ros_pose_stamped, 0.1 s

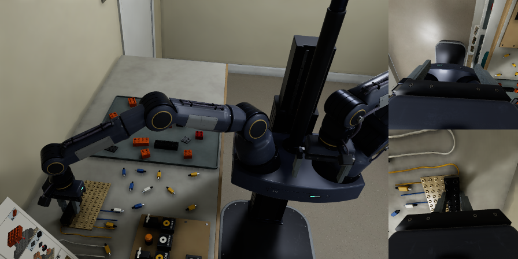R 361 -742 37, 0 0 -100, 0 -100 0, 31. L 308 -21 264, 0 0 -100, 0 -100 0, 110. Base. Camera 945 -304 906, -77 -7 -64, -12 99 4
right_pose: {position: {x: 0.3614, y: -0.7422, z: 0.0372}, orientation: {x: 1.000, y: 0.001, z: 0.000, w: 0.002}}
right_gripper: {position: 0.0306}
left_pose: {position: {x: 0.3084, y: -0.0209, z: 0.2640}, orientation: {x: -1.000, y: 0.000, z: 0.001, w: 0.001}}
left_gripper: {position: 0.1100}
base: {forward: 0.0000, left: 0.0000, turn_left: 0.000}

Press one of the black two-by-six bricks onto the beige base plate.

right_pose: {position: {x: 0.3610, y: -0.7416, z: 0.0338}, orientation: {x: 1.000, y: 0.001, z: 0.000, w: 0.002}}
right_gripper: {position: 0.0004}
left_pose: {position: {x: 0.3083, y: -0.0209, z: 0.2640}, orientation: {x: -1.000, y: 0.000, z: 0.000, w: 0.000}}
base: {forward: -0.0002, left: 0.0000, turn_left: 0.001}
